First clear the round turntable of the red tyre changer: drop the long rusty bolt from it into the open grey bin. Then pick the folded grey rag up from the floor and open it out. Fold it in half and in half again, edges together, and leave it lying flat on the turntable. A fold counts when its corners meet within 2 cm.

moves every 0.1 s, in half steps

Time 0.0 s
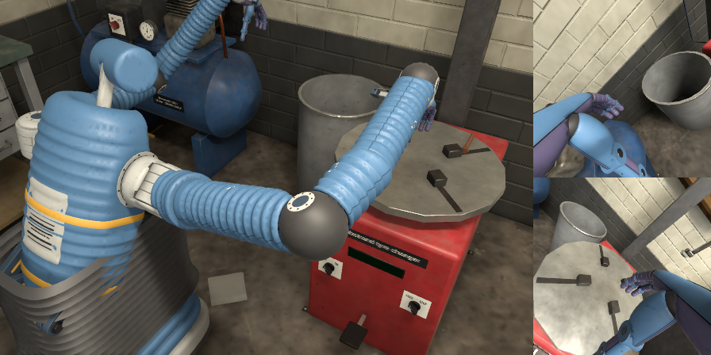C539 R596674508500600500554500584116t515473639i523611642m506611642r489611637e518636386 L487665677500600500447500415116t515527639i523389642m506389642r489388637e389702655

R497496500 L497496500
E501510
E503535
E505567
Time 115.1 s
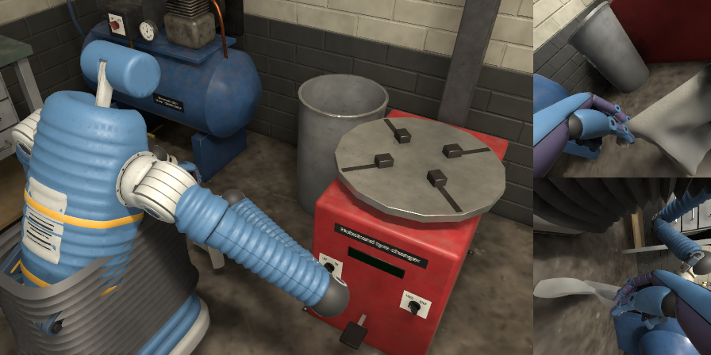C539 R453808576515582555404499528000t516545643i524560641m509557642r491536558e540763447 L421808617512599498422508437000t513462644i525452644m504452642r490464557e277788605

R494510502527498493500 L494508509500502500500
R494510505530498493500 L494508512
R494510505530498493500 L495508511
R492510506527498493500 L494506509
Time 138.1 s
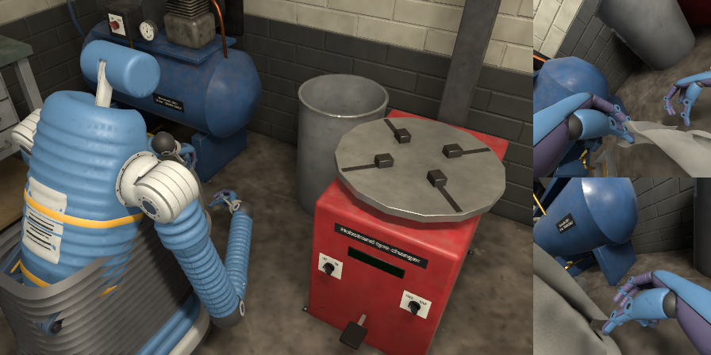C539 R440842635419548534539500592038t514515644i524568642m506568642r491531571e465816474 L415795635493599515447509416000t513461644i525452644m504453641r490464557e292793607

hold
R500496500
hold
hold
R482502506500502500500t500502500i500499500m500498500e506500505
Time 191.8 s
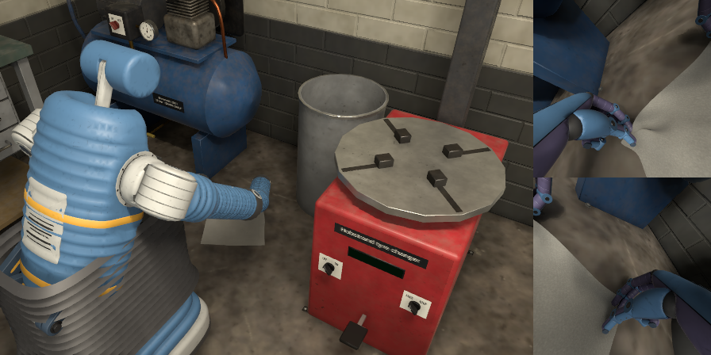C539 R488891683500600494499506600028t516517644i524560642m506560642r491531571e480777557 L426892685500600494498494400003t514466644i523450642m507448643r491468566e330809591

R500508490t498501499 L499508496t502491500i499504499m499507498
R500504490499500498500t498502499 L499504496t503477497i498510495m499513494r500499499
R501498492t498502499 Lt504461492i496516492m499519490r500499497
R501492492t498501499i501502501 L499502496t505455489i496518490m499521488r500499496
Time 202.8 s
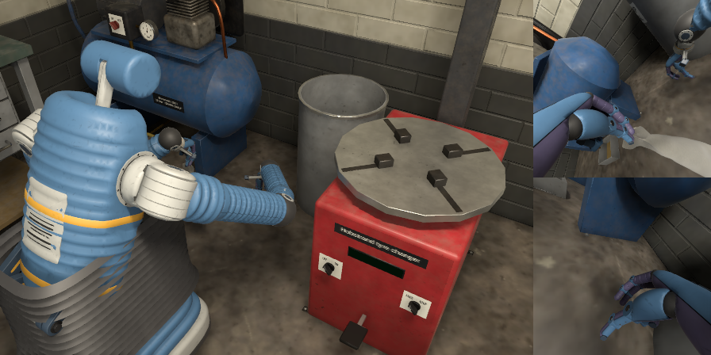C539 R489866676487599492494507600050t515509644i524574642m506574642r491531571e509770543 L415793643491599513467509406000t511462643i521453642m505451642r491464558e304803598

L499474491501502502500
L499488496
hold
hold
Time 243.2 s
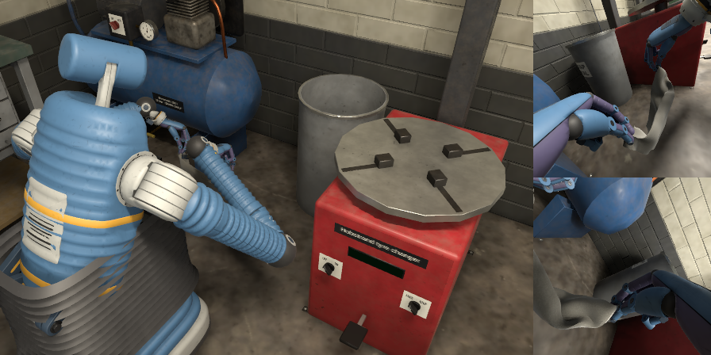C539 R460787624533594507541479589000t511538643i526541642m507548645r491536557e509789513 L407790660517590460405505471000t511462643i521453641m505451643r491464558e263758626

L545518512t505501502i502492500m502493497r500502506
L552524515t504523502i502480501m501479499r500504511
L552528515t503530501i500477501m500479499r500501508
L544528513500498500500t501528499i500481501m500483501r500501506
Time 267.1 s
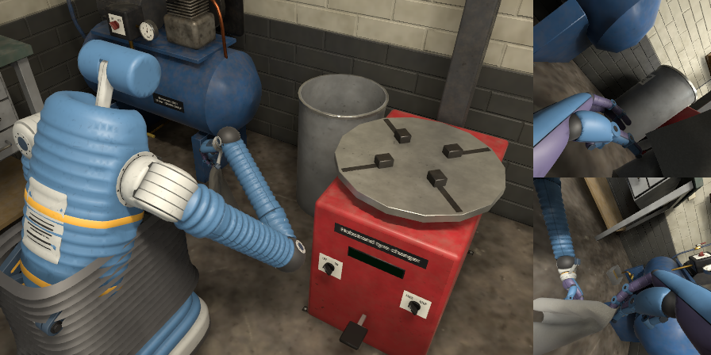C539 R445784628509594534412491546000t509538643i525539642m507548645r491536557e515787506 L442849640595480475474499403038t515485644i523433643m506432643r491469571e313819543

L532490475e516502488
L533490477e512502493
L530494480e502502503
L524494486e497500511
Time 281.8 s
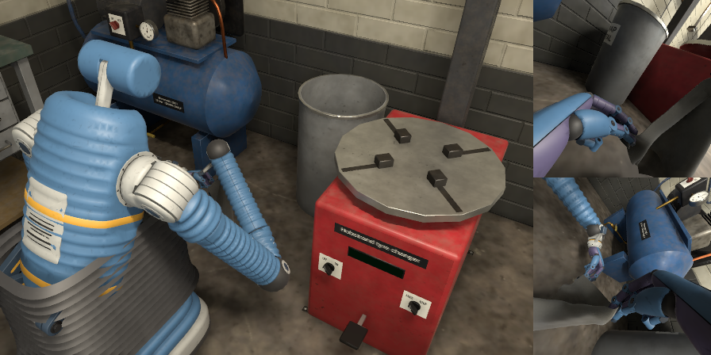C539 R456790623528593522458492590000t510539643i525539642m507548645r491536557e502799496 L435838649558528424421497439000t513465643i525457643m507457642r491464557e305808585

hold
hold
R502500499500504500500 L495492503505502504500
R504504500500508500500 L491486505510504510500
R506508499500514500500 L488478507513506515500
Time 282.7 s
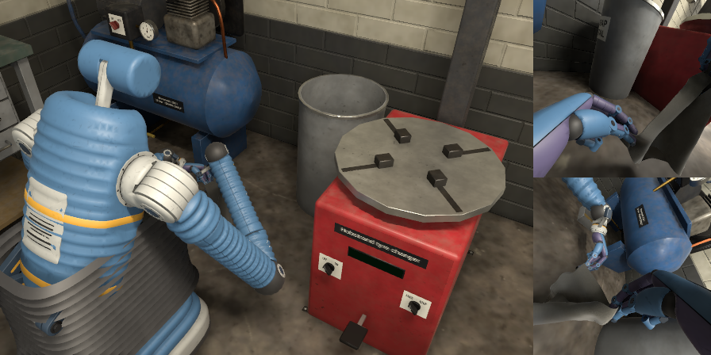C539 R459794623531594517472492596000t510539643i525539642m507549645r491536557e498802495 L430834651547550427418494443000t513465643i525457643m507457642r491464557e296802594

R513508499502520499500 L483472503521506520500
R513508502502520499500 L485474502520504519500
R513510502500518500500 L486476499518500520500
R512510500500518500500 L485476497517494518500
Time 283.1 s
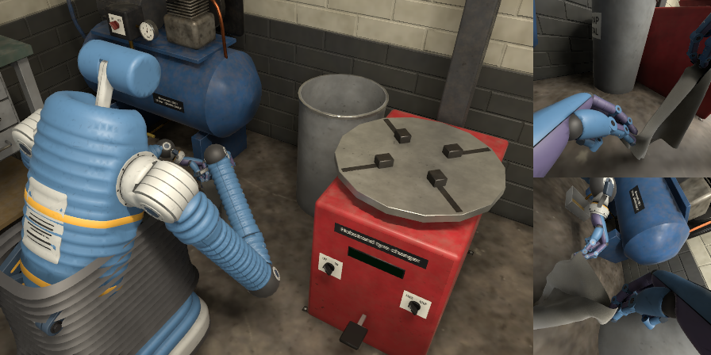C539 R462797623533594513485491598000t510539643i525539642m507549645r491536557e494804494 L427830653537565434418490444000t513465643i525457643m507456642r491464557e290797600

R512510500501518497500 L485474495519488517500
R513512502501518497500 L486476492517486518500
R514512501499518498500 L488476491516484516500
R514512501500518500500 L488476491518484515500
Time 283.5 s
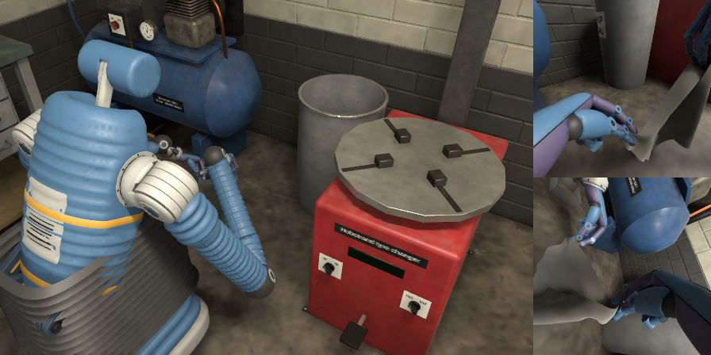C539 R465800623535593509498492600000t510539643i525539642m507549645r491536557e490806494 L424826652534577447425489435000t513465643i525457643m507457642r491464557e283794601

R514514501500518500500 L488476491519486517500
R513518502500520500500 L488476491519486517500t506456489
R511518503501520497500 L488476491517486518500
R511518503501518497500 L490476490517484518500
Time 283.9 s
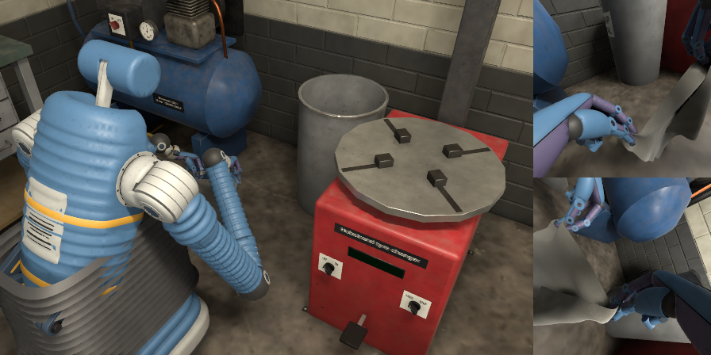C539 R467804623535593504512492599000t510539643i525539642m507549645r491536557e485808494 L421823651530587461433490426000t513465643i525457643m507457642r491464557e280793599

R510518501500518500500 L491474492519484517500
R510518501500518500500 L491476492519486517500
R511518503502518499500m497473483 L491474492519486517500
R514520504501518497500e488504503 L491476492519486517500
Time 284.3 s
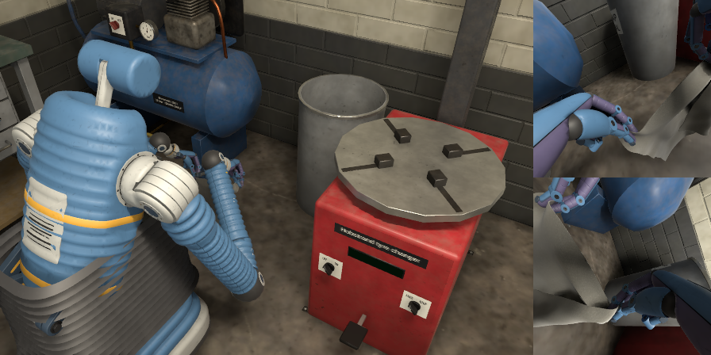C539 R469808624536593499524491597000t510539643i525539642m507549646r491536557e481810494 L418818650523595477443494418000t513465644i526456643m507458642r491464557e281794598

R513520502499518498500e488504503 L491480492516486516500
R513516502500516500500e488502503 L489482493515486514500
R514512501500514500500 L489482493514488513500
R514508501501510497500 L490486494510492510500i490522487
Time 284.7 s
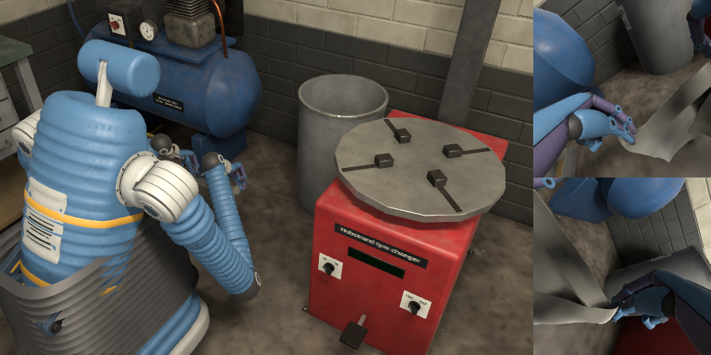C539 R471812624535594495535491593000t510539643i525539642m506549646r491536557e478810495 L416815649516598490452499412000t514464644i527454644m507458642r491464557e283796596

R512508500501508497500 L490490499507496508500
R511504498i492485491 L492494502503498505500
R511500498499502498500
L495496503501500502500
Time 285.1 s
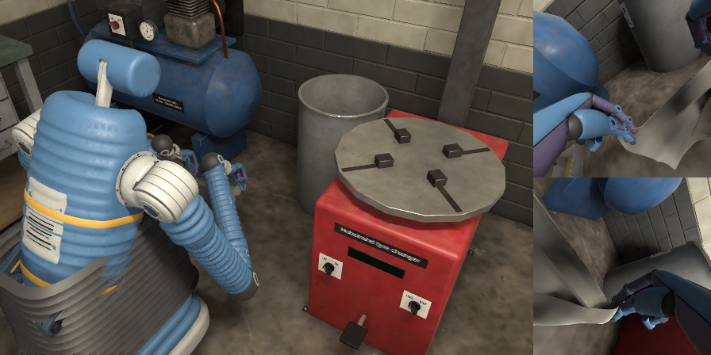C539 R471813625535594495538491592000t510540643i524540642m506549646r491536557e476811496 L416814649513599493455500411000t515464644i527454645m507458642r491464557e284797596

Lt504456489
hold
Ri493484490
Lt504457487
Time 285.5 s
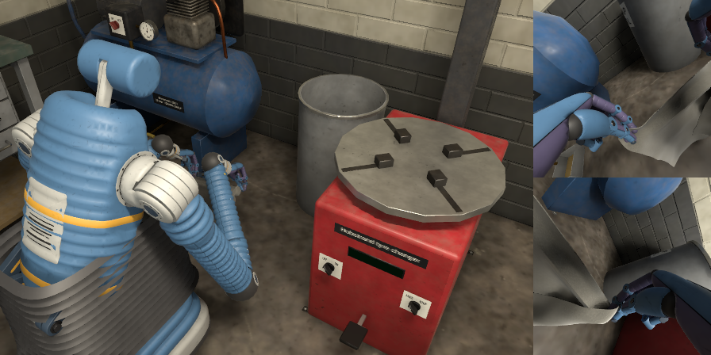C539 R471813625534594494539491592000t509540643i524540642m506549646r491536557e476811496 L416814649513599494455500411000t515463645i527453645m507457642r491464557e285797596

hold
hold
Lt504457488
hold
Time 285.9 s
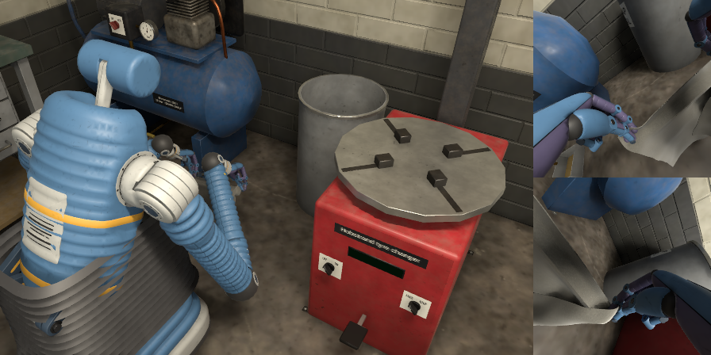C539 R471813625534594494539491592000t509540643i523540641m506549646r491536557e476811496 L416814649513599494455500411000t515463643i527453645m507458642r491464557e285797596

hold
hold
hold
hold
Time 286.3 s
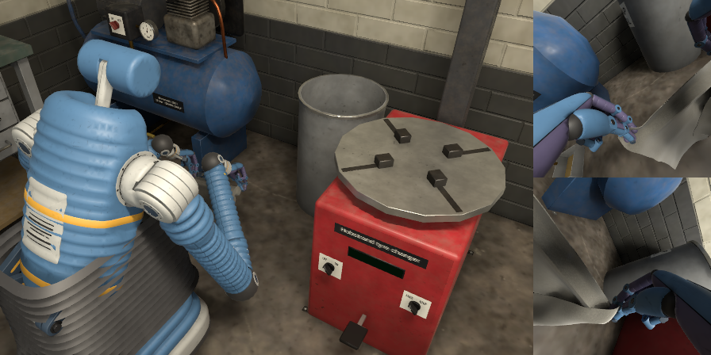C539 R471813625534594494539491592000t509540643i523539641m506549646r491536557e476811496 L416814649513599494455500411000t515463643i527453645m507458642r491464557e285797596

hold
hold
hold
hold
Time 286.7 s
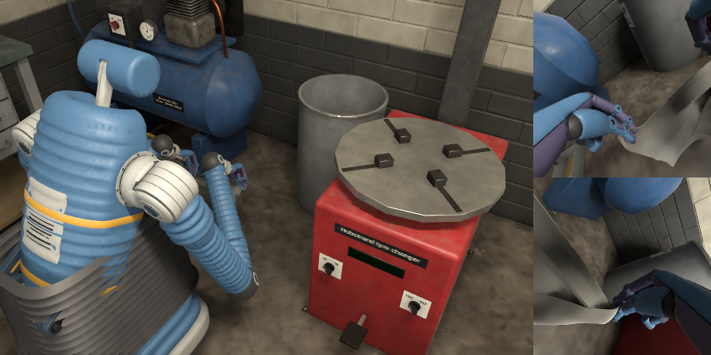C539 R471813625534594494539491592000t509540643i523539641m506549646r491536557e476811496 L416814649513599494455500411000t515463643i527453645m507458642r491464557e285797596

hold
hold
hold
hold
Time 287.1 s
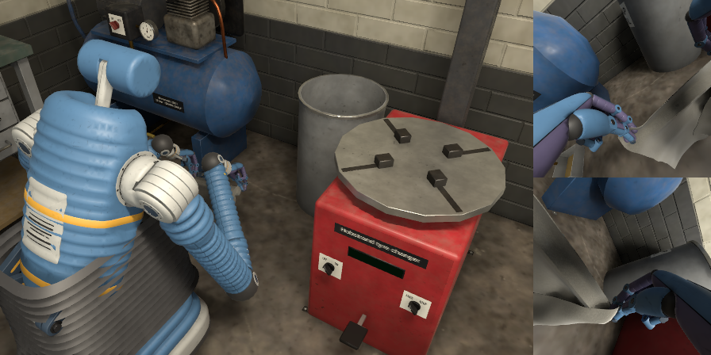C539 R471813625535594494539491592000t509540643i523539641m506549646r491536557e476811496 L416814649513599494455500411000t515463643i527453645m507458642r491464557e285797596

hold
hold
hold
hold
hold
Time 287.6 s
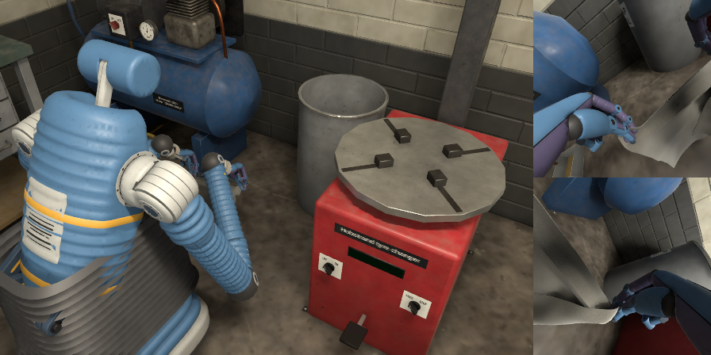C539 R471813625535594494539491592000t509540643i523539641m506549646r491536557e476811496 L416814649513599494455500411000t515463643i527453645m507458642r491464557e285797596

hold
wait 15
R507498496500494496500 L501496506500508500500
R504498495499488494500 L510496513500514500500
R504498495498486492500 L517496518501516502500
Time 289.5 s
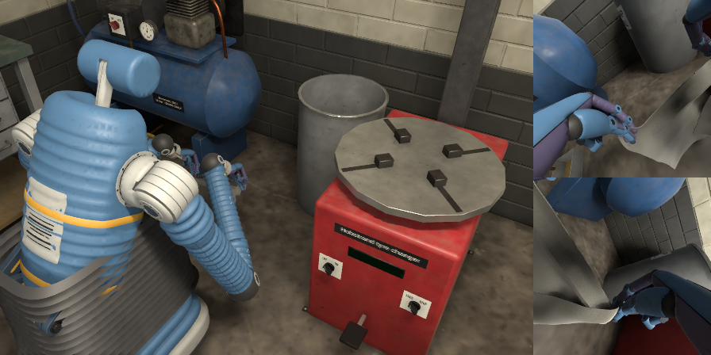C539 R471813625536593495535491593000t509540643i523539641m506549646r491536557e478811495 L417814650512599493451500413000t515463643i527453645m507458642r491464557e285796598

R504498495496486493500 L520496519501516502500
R507498492496486493500 L525496523500518500500
R510498490496484493500 L527496526499520498500
R512500489498484492500 L530496529500520500500
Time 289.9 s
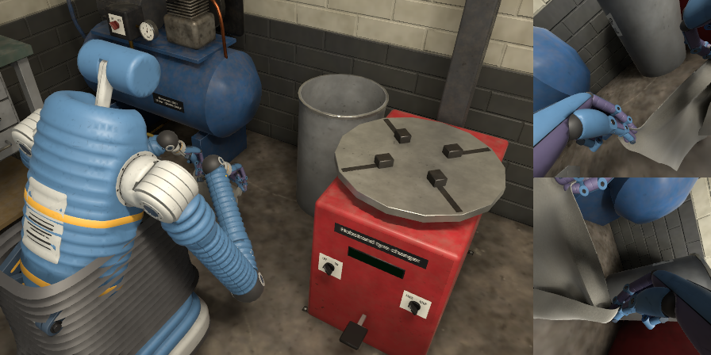C539 R472814624541591497525492596000t508540643i523539641m506549646r491536557e482809493 L422814654511599492441500419000t515463643i526454644m507458642r491464557e289794603

R512498489499484494500i494484491 L533498529500520500500
R513498486496484493500 L535498528500520500500
R511498487496484493500 L534498527499522498500
R511498487498484492500 L534496527499522498500
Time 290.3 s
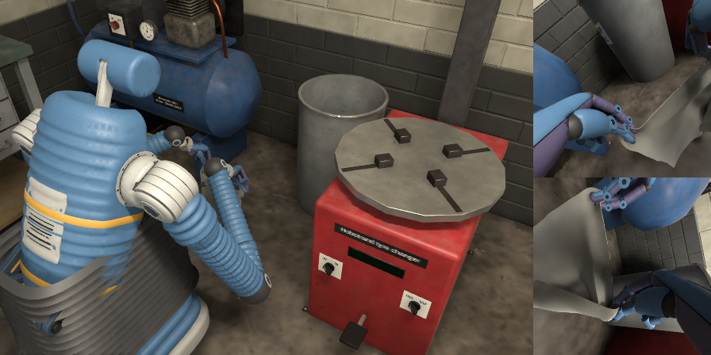C539 R474814622545589499514494599000t508540643i523539641m506549646r491536557e488808490 L430815659509599490430499428000t515463643i526454644m507458642r491464557e294792610

R508498486498484492500 L538494529502520499500
R509500488498484492500 L539494528502520499500
R509500488498482492500 L541498527500522500500
R509500488498482492500 L542498529499522498500
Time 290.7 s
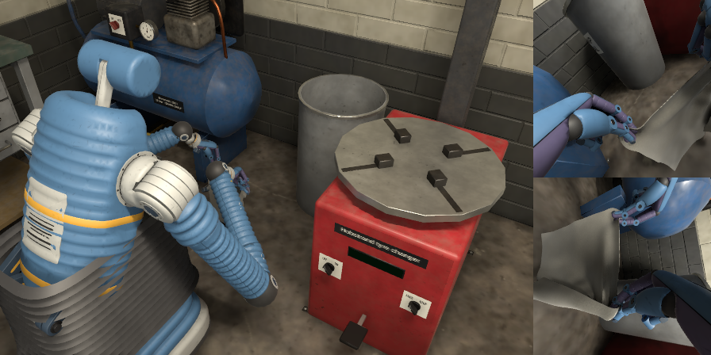C539 R476814620550587503503494600000t508540643i523540642m506549646r491536557e493806486 L438815664508599489421499439000t515463643i526454644m507458642r491464557e302790617

R509498488498484492500 L542496529499520498500
R507498489498484492500e536484486 L541496527500520500500
R507498492498484492500 L542494524500520500500
R507498492499484494500 L544496523501520497500
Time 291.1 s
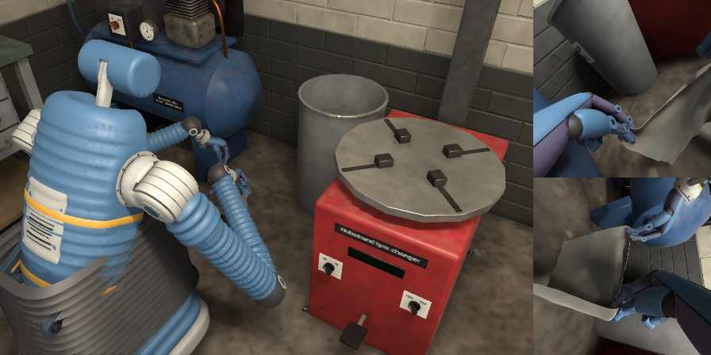C539 R477814618554584508492496600000t508540643i523540642m506549646r491536557e499803483 L447815669506599488413499451000t515463643i526454644m507457642r491464557e311787623

R507498492499484494500 L544496521501522497500
R504498491499484494500 L546498520500522500500
R501498495499482494500 L548496519500520500500
R502498496500482493500 L548498519499520498500
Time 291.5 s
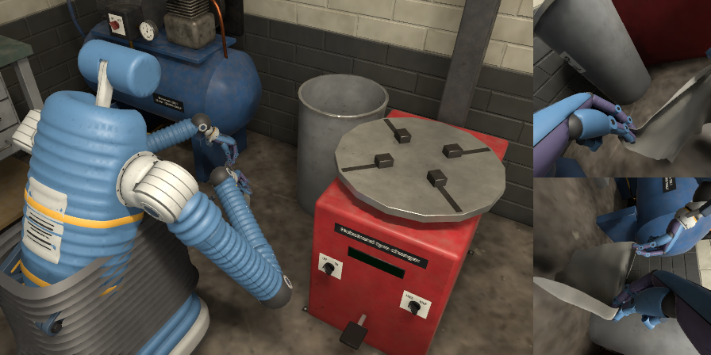C539 R478814617557581513480498598000t508540643i523540642m506549646r491536557e504800480 L457815672504599487407499464000t515463643i526454644m507457642r491464557e320784627

R503498498500484493500 L547498517501520497500
R502500496500484493500 L544496516502520499500
R500500496500484493500 L545496513500522500500
R501498497500484493500 L546494515499522498500
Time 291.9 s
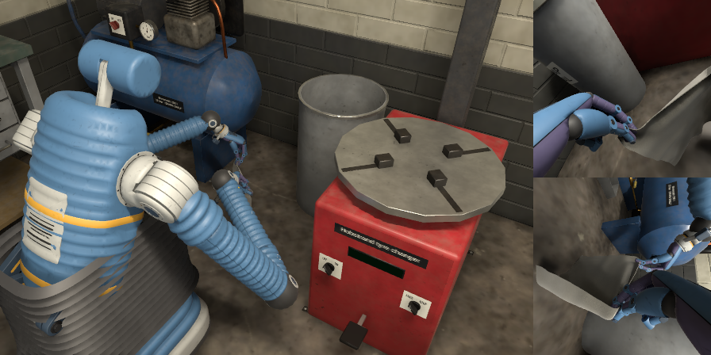C539 R479815617559578520470499595000t508540643i523540642m506549646r491536557e509797478 L466815675502599487403499477000t515463643i526454644m507457643r491464557e331781631

R502498499500484493500 L545494513499520498500
R500498500500488496500 L530494508
hold
R499496498
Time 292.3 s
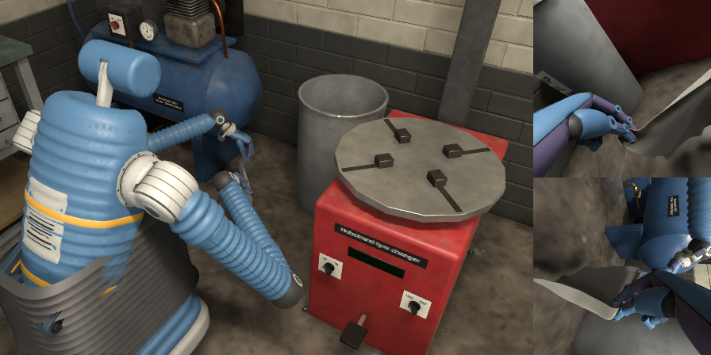C539 R479815618560576524463500593000t508540643i523540642m506549646r491536557e512795477 L472815676501599486401499486000t515463643i526454644m507457643r491464557e338779633

hold
hold
hold
hold
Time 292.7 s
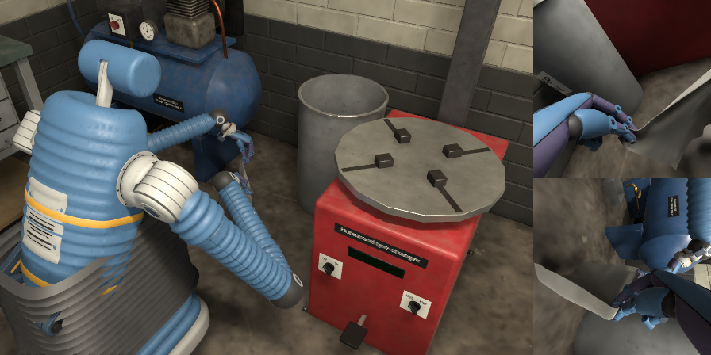C539 R479815618560576524462500593000t508540643i523540642m506549646r491536557e512795477 L472815676501599486401499486000t515463643i526454644m507457643r491464557e338779633

hold
R499496498
hold
hold
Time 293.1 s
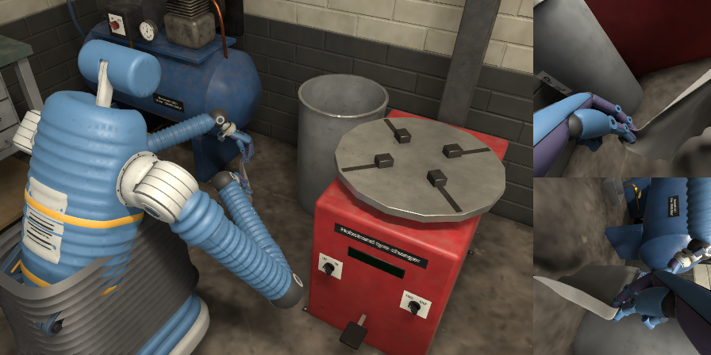C539 R479815617560576524462500593000t508540643i523540642m506549646r491536557e512795477 L472815676501599486401499486000t515463643i526454644m507457643r491464557e338779633

hold
hold
hold
hold
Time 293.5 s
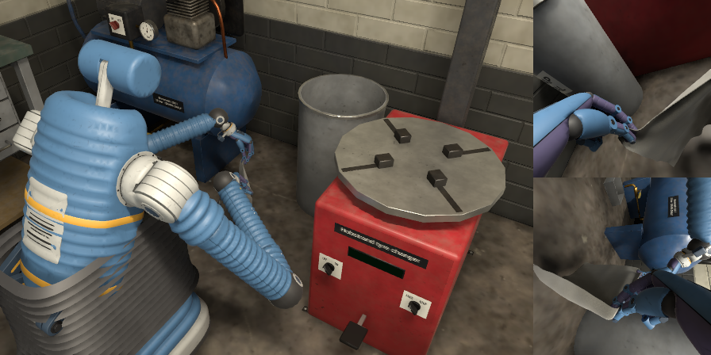C539 R479815618560576524462500593000t508540643i523540642m506549646r491536557e512795477 L472815676501599486401499486000t515463643i526454644m507457643r491464557e338779633

hold
hold
hold
hold
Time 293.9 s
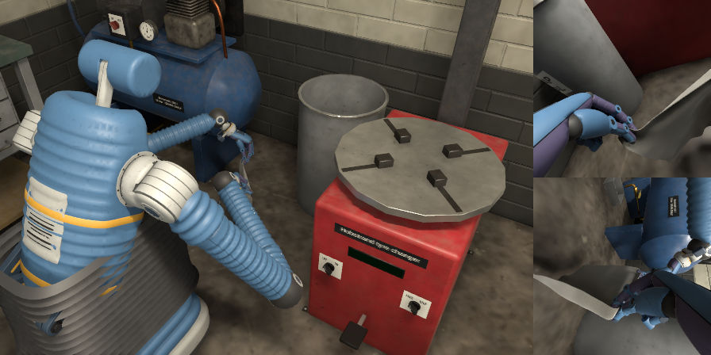C539 R479815618560576524462500593000t508540643i523540642m506549646r491536557e512795477 L472815676501599486401499486000t515463643i526454644m507457643r491464557e338779633

hold
hold
hold
hold
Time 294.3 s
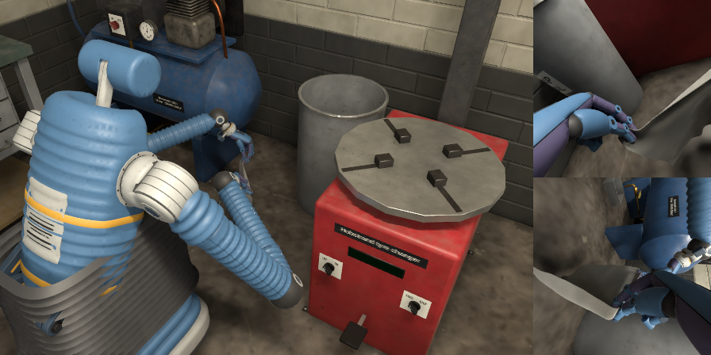C539 R479815618560576524462500593000t508540643i523540642m506549646r491536557e512795477 L472815676501599486401499486000t515463643i526454644m507457643r491464557e338779633

hold
hold
hold
hold
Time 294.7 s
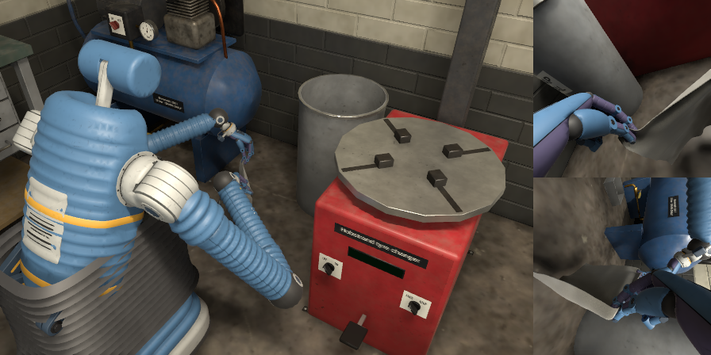C539 R479815618560576524462500593000t508540643i523540642m506549646r491536557e512795477 L472815676501599486401499486000t515463643i526454644m507457643r491464557e338779633

hold
hold
hold
hold
hold
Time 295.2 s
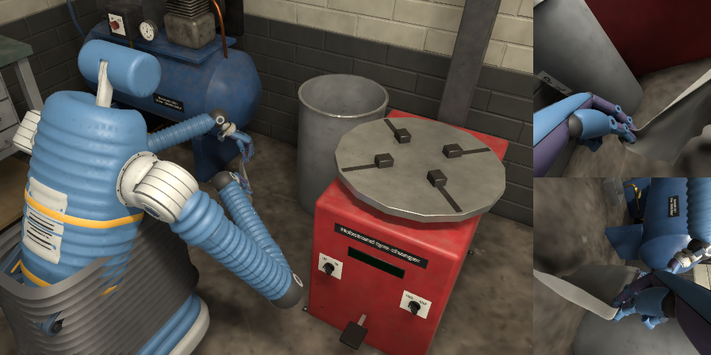C539 R479815618560576524462500593000t508540643i523540642m506549646r491536557e512795477 L472815676501599486401499486000t515463643i526454644m507457643r491464557e338779633

hold
hold
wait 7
R498498501506494490500 L502498503
R498500504510488478500 L502498508
